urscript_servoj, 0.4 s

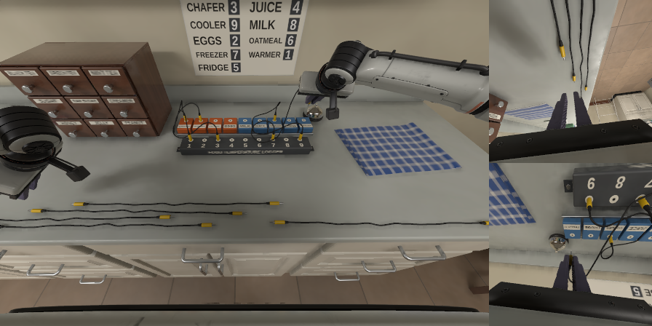R joints 94 38 -96 88 52 -66 69, 698 -230 133, 70 -12 -70, 16 99 0, 9. L joints 116 74 -128 120 57 -107 -47, 369 534 85, -1 71 -71, -100 -1 0, 17. Torso joints 400. Base. Head 0 50. Camera 147 0 450, 64 0 -77, 0 -100 0
servoj([1.6462, 0.6594, -1.6686, 1.5293, 0.9020, -1.1571, 1.2085]) # right
rq_move(238) # right
servoj([2.0282, 1.2968, -2.2342, 2.0869, 1.0011, -1.8722, -0.8238]) # left
rq_move(222) # left
set_torso([0.400])
set_base([0.000, 0.000, 0.0000])
set_head([-0.0014, 0.8729])

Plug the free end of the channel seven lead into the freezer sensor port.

servoj([1.5757, 0.6470, -1.7191, 1.4925, 0.8282, -1.0697, 1.2655]) # right
rq_move(255) # right
set_base([0.000, 0.000, -0.0001])
